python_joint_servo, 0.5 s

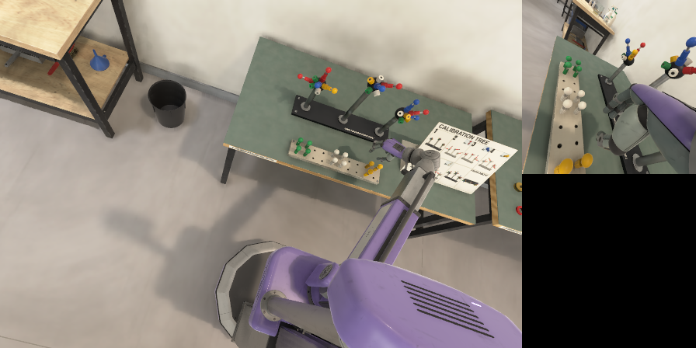R joints 23 85 155 46 -82 -87, 690 -118 896, 7 14 -99, 51 85 15, 34, tips 15 23 122, 24 72 122, 7 71 122, -9 32 78, -18 33 70. Torso joints 629. Base. Camera -45 424 1960, 38 -7 -92, 31 -93 20
arm.servo_j([0.402, 1.490, 0.155, 0.803, -1.428, -1.525])
arm.gripper.move(0.034)
arm.move_thumb(0.015, 0.023, 0.122)
arm.move_index(0.024, 0.072, 0.122)
arm.move_middle(0.007, 0.071, 0.122)
arm.move_ring(-0.009, 0.032, 0.078)
arm.move_little(-0.018, 0.033, 0.070)
torso.move(0.629)
base.move(0.000, 0.000, 0.000)

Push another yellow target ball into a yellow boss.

arm.servo_j([0.440, 1.426, 0.161, 0.654, -1.445, -1.653])
arm.gripper.move(0.033)
arm.move_little(-0.018, 0.033, 0.071)
